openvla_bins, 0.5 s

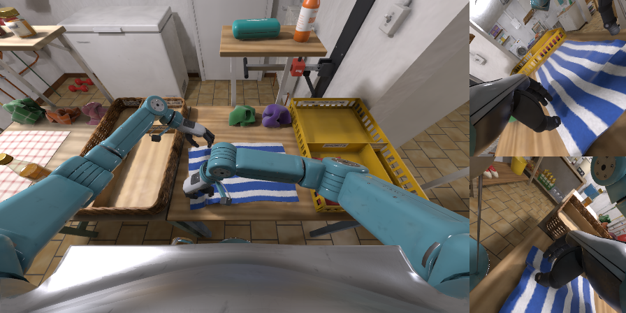R -111 132 541, 10 53 84, -99 6 9, 35, tips 15 22 124, 21 72 125, 4 72 125. L -134 -49 658, 14 53 84, -99 8 11, 36, tips 15 -22 124, 21 -73 125, 4 -73 125. Base. Head 0 57. Camera 581, 0 -54 -84

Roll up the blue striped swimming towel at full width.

112 133 132 127 125 130 91 128 128 128 128 128 128 128 127 128 114 137 129 126 120 133 84 128 126 128 128 130 128 128 129 128 128 128 128 128 128
